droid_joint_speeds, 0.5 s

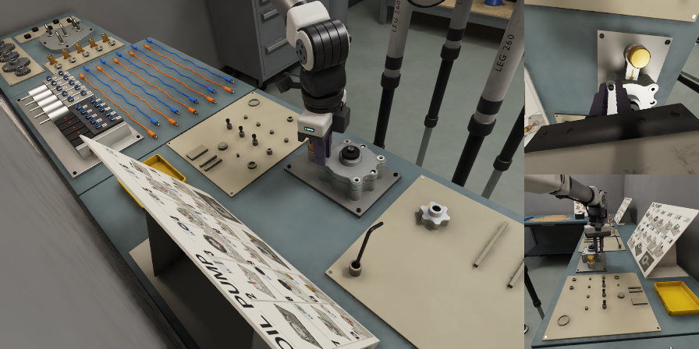R joints 43 106 -96 124 -80 77 140, 617 129 67, 0 0 -100, -87 -49 0, 15. Torso joints 578. Base. Camera 923 521 527, -28 -65 -71, -85 51 -13

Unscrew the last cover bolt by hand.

[0.00, 0.03, -0.01, 0.01, 0.01, -0.03, 0.34, 0.92, 0.000, 0.000, 0.000, 0.000]
